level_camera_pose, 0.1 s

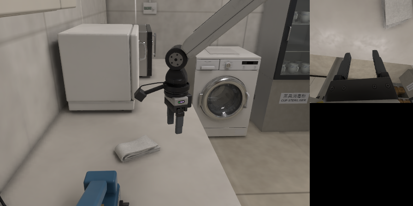R 59 318 588, 0 100 0, -32 0 95, 47. Camera 461, 1 40 92, 100 -1 0
R515580397500600500468500595047

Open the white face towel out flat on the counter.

R508583404500600500434500575047
